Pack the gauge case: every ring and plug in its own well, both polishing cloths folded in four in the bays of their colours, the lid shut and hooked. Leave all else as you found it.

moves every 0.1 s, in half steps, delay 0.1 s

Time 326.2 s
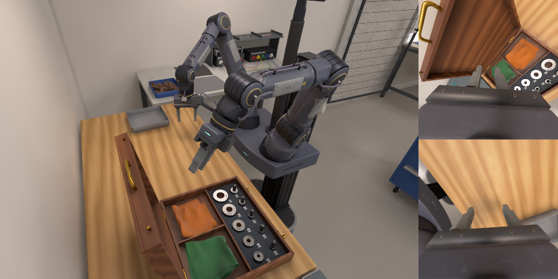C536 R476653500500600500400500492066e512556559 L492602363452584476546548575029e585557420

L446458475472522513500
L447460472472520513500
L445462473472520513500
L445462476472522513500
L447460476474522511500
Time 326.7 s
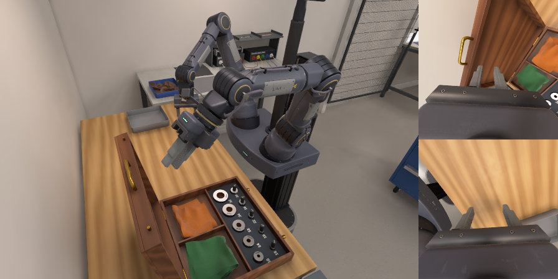C536 R476653500500600500400500492066e512556559 L476592355438571467553569550026e579560416

L457462480479518511500
L464470485480516510500
L475478490485512507500
L484486493492508505500
L492492498495504503500
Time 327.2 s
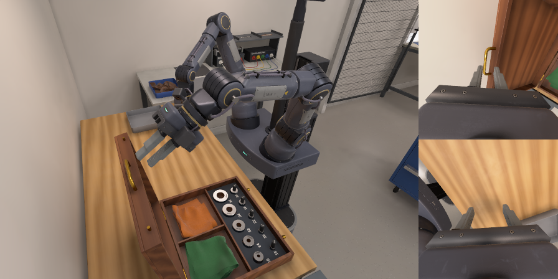C536 R476653500500600500400500492066e512556559 L465584350427559466553581526026e573564412

hold
hold
hold
L501500502
L498502501
L496504500500500500503
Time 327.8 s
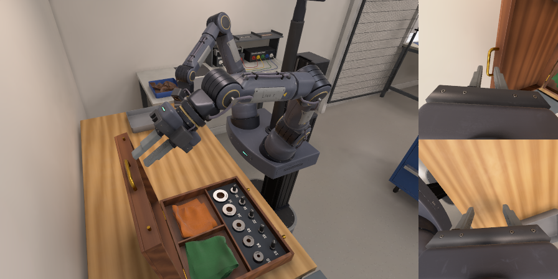C536 R476653500500600500400500492066e512556559 L463583349425557466552582524026e572564411

L494504499
L493504497
L493504497
L494504499500500500494
L494502499
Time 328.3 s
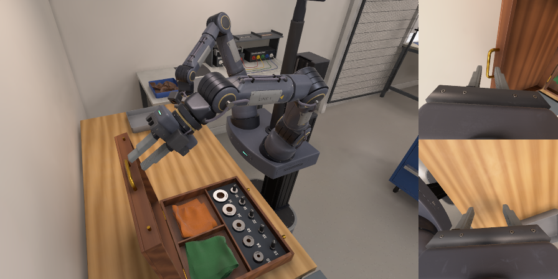C536 R476653500500600500400500492066e512556559 L461585348425557466552582524029e570566410

L494504499
L493506497500500500504
L493506497
L493504500
L493502500
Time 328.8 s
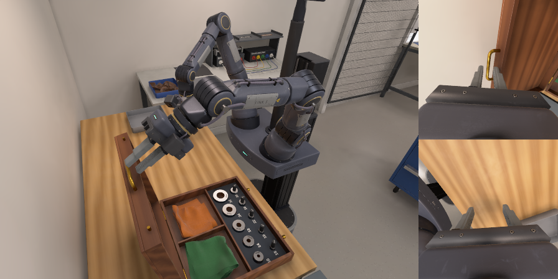C536 R476653500500600500400500492066e512556559 L459586347425558466552582524023e568567409

L494504499
L493506497500500500503
L493504497500500500497
L493504500
L493504500
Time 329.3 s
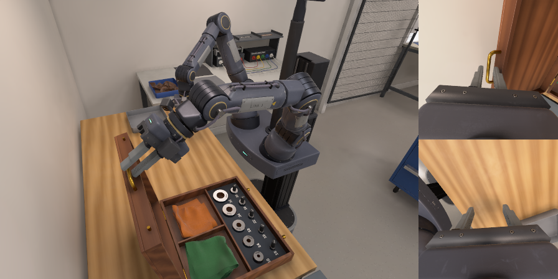C536 R476653500500600500400500492066e512556559 L457588346425558467552582524023e565569408

L493504497
L493504497
L494502499
L497500502
L499500503
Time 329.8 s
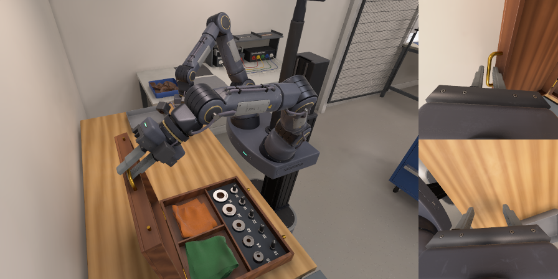C536 R476653500500600500400500492066e512556559 L454590345425558466552582524020e563570407

hold
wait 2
L501500502
L498502501500500500497
L498502501
L499500503498500501497
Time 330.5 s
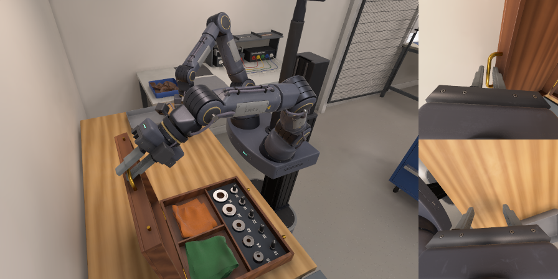C536 R476653500500600500400500492066e512556559 L454590345425558466552582524019e562571407

L499500503498500501497
L501498502500500500497
hold
L501496502500500500497
hold
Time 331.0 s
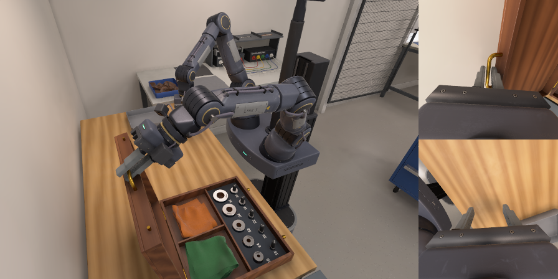C536 R476653500500600500400500492066e512556559 L453591345425557466552582524013e562571407

L504498502500500500497
hold
hold
hold
L501496502501498502500
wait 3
L510494505
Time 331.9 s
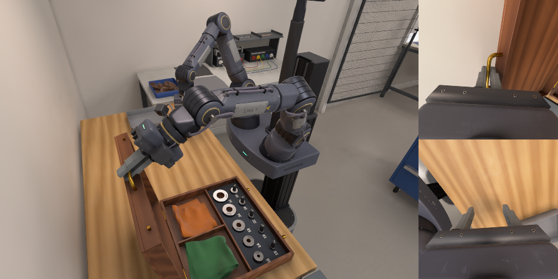C536 R476653500500600500400500492066e512556559 L453591345426558466552582524008e562571407

L521492511
L533490515
L543490520502500499500
L551490525
L553492528
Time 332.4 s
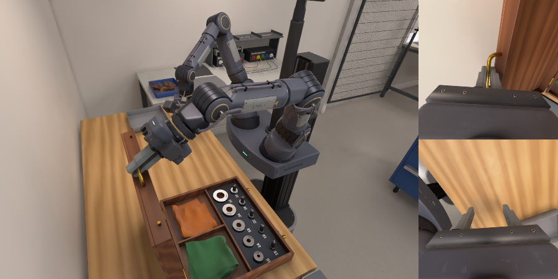C536 R476653500500600500400500492066e512556559 L459589347426558466553582523008e569567409

L554494530503498498500
L554496530
L554496530503500498500
L555498532502500496500
L554500530502500496500
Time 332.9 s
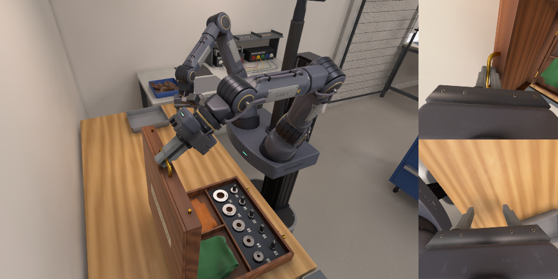C536 R476653500500600500400500492066e512556559 L474588354427559466554581525008e583559416

L552504531503500498500
L551506529503500498500
L554508530504500495500
L553510528504500495500
L553512528
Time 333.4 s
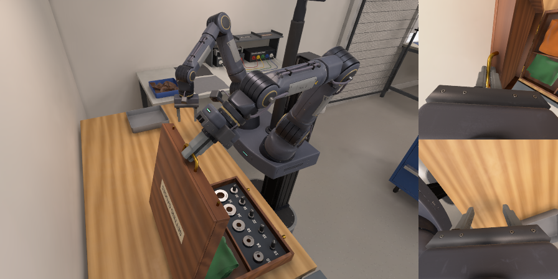C536 R476653500500600500400500492066e512556559 L489590361429562467557578526008e595555425

L553514528503500498500
L554516530504500495500
L553518528504500495500
L550520528504500495500
L549522526504498495500
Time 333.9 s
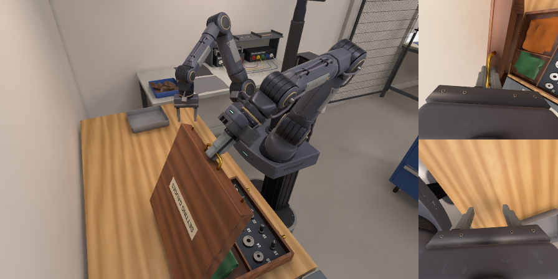C536 R476653500500600500400500492066e512556559 L505596368431566469560575527008e606552438

L550524523504498495500
L549526521504500495500
L549528521504500495497
L547532522504500495506
L546532521503498493500
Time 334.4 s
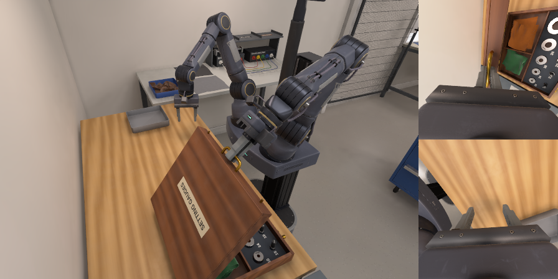C536 R476653500500600500400500492066e512556559 L518604374435570471564571529008e612552447

L540530520504498495500
L536526515502500496500
L524518511502500496500
L517510508
L509504504
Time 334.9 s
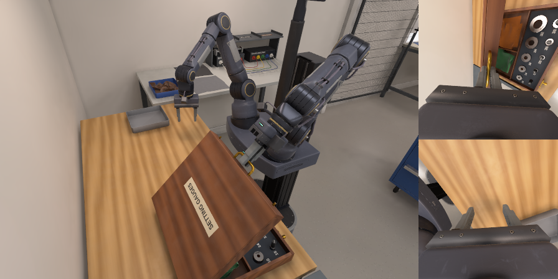C536 R476653500500600500400500492066e512556559 L526611378438573472567568530008e615552451

L504500502
hold
hold
L508504505
L516510507502500499500e497498511
L522520510502500496500
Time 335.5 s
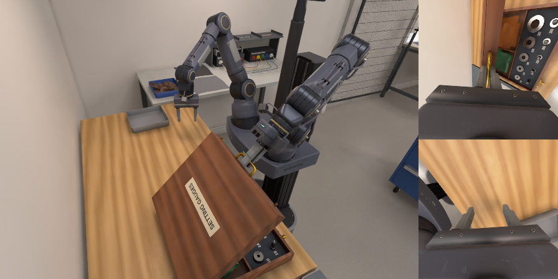C536 R476653500500600500400500492066e512556559 L528612379438573472567568530008e616553452

L529528513502498496500
L533536515502498496500
L536540515501500494500
L536544515503500493500
L533544515503500493500
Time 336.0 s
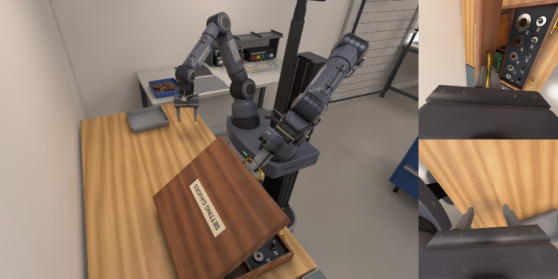C536 R476653500500600500400500492066e511556559 L536622383442577473570564532008e617553457

L530544514503500493500
L530544514503500493500
L528544515503500493500
L528544515503500493500
L526546515503500493500
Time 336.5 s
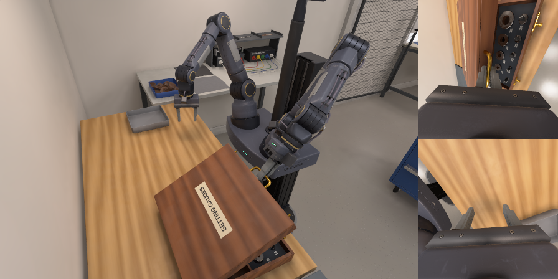C536 R476653500500600500400500492066e511556559 L544634386446580475573560534008e618553457

L525546513503500493500
L524546511503500493500
L522548510503500493500
L520548509503500493500
L520546509505500492500
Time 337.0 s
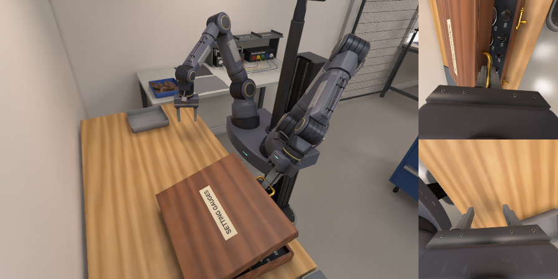C536 R476653500500600500400500492066e512556559 L550648389451584477576554536008e616553453

L517548508504502491500
L516552507502502492500
L513548506501500494500
L510538505501500494500
L508528505
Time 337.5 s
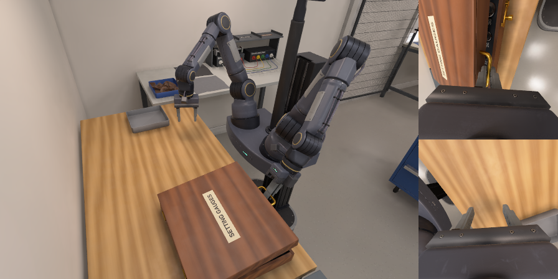C536 R476653500500600500400500492066e512556559 L554662391456588480579548537008e611552444

L505516504501502497500
L502506503
hold
hold
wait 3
Le512504497
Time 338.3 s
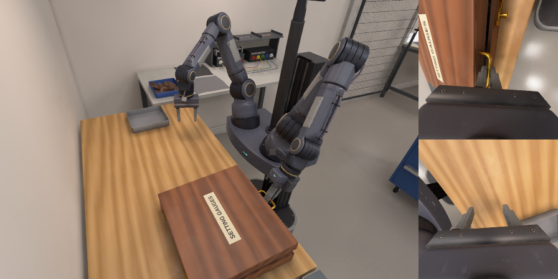C536 R476653500500600500400500492066e512556559 L554667391458589481581546537008e608552440

Le520506494
Le518508496
Le517508497
Le518508496
Le520508494
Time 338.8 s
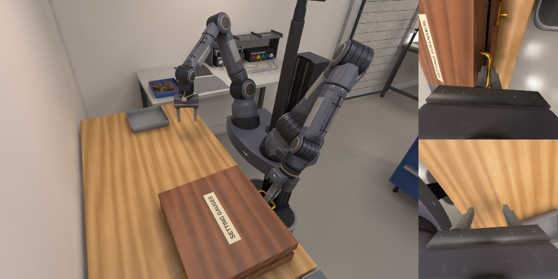C536 R476653500500600500400500492066e511556559 L554667391458589481581546537008e612553439

Le520508494
Le520510494
Le523512495
Le525512494
Le525512494
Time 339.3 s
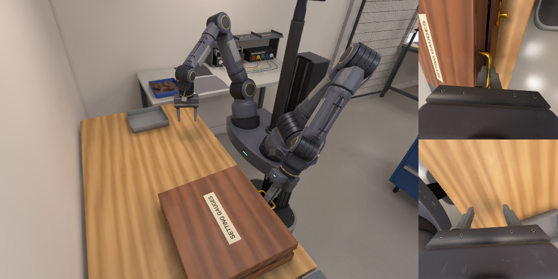C536 R476653500500600500400500492066e511556559 L554667391458589481581546537008e618556436

Le526514493
Le528516492
Le530516491
Le530518491
L502500503e522516491
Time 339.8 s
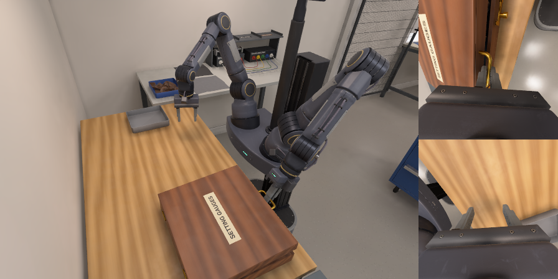C536 R476653500500600500400500492066e511556559 L554667391458589481581546537008e623559435

L502502503e507508493
L502506503501502497500e496502493
L503506505
L503506505
L503508505
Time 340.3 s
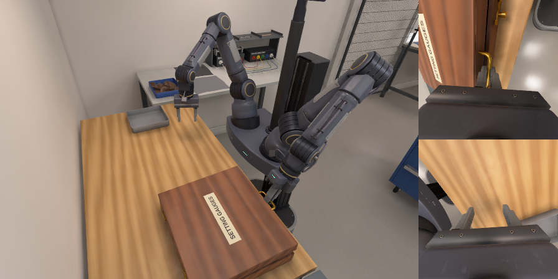C536 R476653500500600500400500492066e512556559 L555669391459589482581545538008e625561432

L503508505
L503506505501502497500
L503506505
L503506505
L503506505
